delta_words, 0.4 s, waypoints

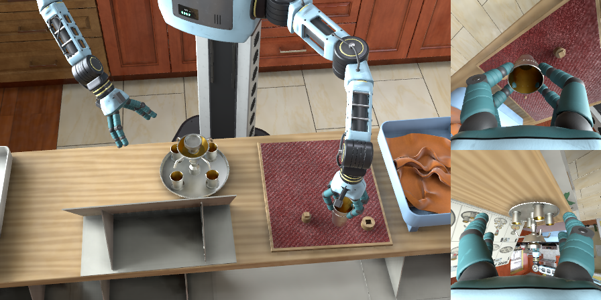R -261 1414 1215, 59 71 -40, 56 0 83, 112, tips 19 -66 131, 19 66 131, -19 66 131, -19 -66 131. L 319 1402 935, 0 100 0, -87 0 48, 36, tips 19 26 130, 19 -26 131, -19 -25 131, -19 25 131. Base. Camera 1525, 0 78 63, 100 0 0

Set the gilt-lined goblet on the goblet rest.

R left 1t500500500i500500500m500500500r500500500 L left 4 up 5 away 2 tipaway 0 close 14t499490497i500517495m500515495r500484495 B500499499
